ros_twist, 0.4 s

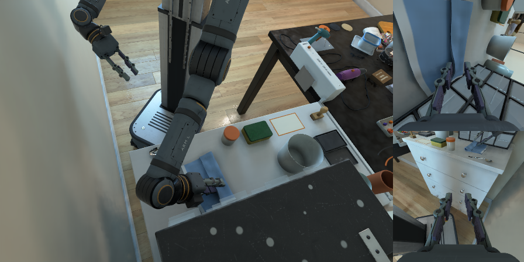R 229 -55 854, 20 88 -42, 98 -22 0, 29. L 463 394 836, -50 57 -65, -56 36 74, 26. Camera 655 334 1450, -48 -10 -87, -42 90 13

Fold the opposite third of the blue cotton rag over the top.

right_twist: {linear: {x: 0.000, y: 0.000, z: 0.000}, angular: {x: 0.00, y: 0.00, z: 0.00}}
right_gripper: {position: 0.029}
left_twist: {linear: {x: 0.021, y: -0.023, z: 0.026}, angular: {x: 0.00, y: 0.00, z: 0.00}}
left_gripper: {position: 0.026}
